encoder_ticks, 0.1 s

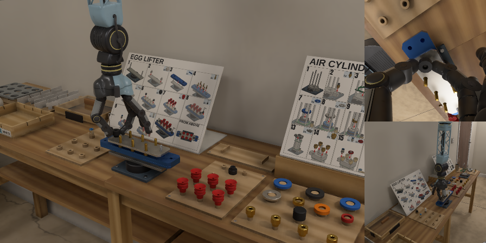R joints -10 71 -2 106 23 4 24, 611 85 897, 0 0 -100, 80 -60 0, 19, tips 0 -23 176, 30 94 176, 0 20 178, -30 95 176. Torso joints 867. Base. Camera -279 -722 1381, 79 50 -36, 53 -85 -1
1930,2853,2029,3251,2312,2090,2317,19,0,-23,176,30,94,176,0,20,178,-30,95,176,867,0,0,2048

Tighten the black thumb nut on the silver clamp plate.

1929,2852,2028,3252,2316,2090,2322,4,0,-12,172,30,94,176,0,4,172,-30,94,176,867,0,0,2048
